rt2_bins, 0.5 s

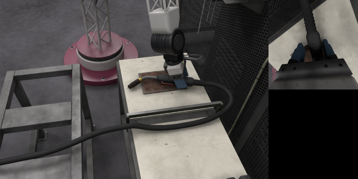R 352 800 40, -15 37 -92, 92 39 0, 55. Camera 1040 1058 736, -55 -40 -73, -58 81 0

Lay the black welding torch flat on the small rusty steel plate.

0 128 129 128 128 128 128 230
